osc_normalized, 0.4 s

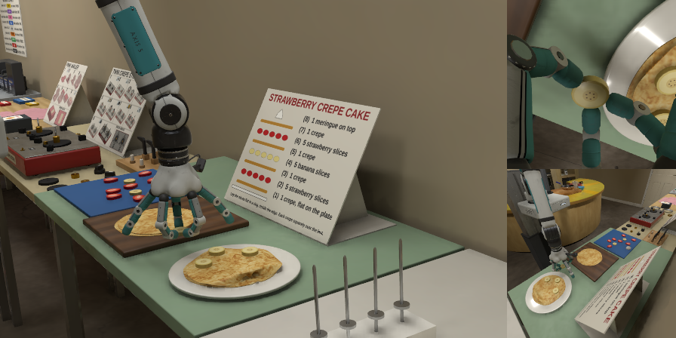R 441 -219 52, 0 1 -100, -52 -86 -1, 30, tips 0 -25 132, 105 -34 135, 12 18 132, -13 17 133, -105 -34 136. Base. Camera -313 -1355 544, 62 74 -26, 75 -65 -6

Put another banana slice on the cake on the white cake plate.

[-0.076, -0.587, 0.003, -0.009, -0.005, -0.032, 0.65, 0.000, 0.000, 0.000, 0.006, 0.000, 0.001, 0.000, 0.000, 0.000, 0.009, -0.001, -0.004, 0.000, 0.000, 0.000, 0.000, 0.000, 0.000]
